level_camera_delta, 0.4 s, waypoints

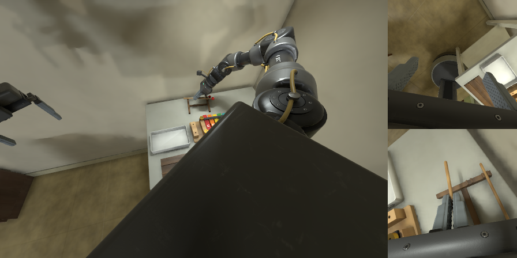R 10 599 628, -63 77 -12, 4 18 98, 5. L -473 320 209, 0 100 0, 66 0 75, 110. Base. Head -49 57. Camera 693, 0 84 54, 100 0 0

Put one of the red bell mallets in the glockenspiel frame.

R500461452455537491499 L500500500 B500500500 E501500
